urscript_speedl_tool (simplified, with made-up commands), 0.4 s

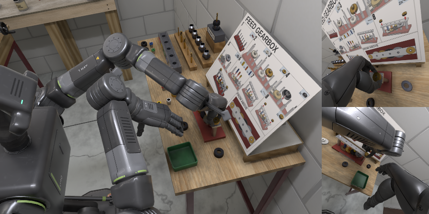R -64 572 422, 0 100 0, 99 0 14, 96, tips 15 -12 123, 21 106 124, 4 106 125, -13 107 122, -28 104 102. L 124 674 524, 0 100 -1, -72 0 -70, 12, tips 16 -28 124, 15 -66 125, 7 -43 64, -10 -42 57, -21 -41 52. Base. Camera 782, -8 74 66, 99 10 0

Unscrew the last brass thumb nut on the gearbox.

right: speedl(in_tool([-0.001, 0.001, 0.001, 0.00, 0.00, 0.00]), a=5)
right: rq_move(0)
right: set_thumb([0.000, 0.000, 0.000])
right: set_index([0.000, 0.000, 0.000])
right: set_middle([0.000, 0.000, 0.000])
right: set_ring([0.000, 0.000, 0.000])
right: set_little([0.000, 0.000, 0.000])
left: speedl(in_tool([0.001, 0.000, -0.002, 0.00, 0.00, -0.90]), a=5)
left: rq_move(255)
left: set_thumb([0.000, 0.000, 0.000])
left: set_index([0.000, 0.000, 0.000])
left: set_middle([0.000, -0.003, -0.002])
left: set_ring([-0.002, -0.003, -0.003])
left: set_little([-0.001, -0.002, -0.002])
set_base([0.000, 0.000, 0.000])
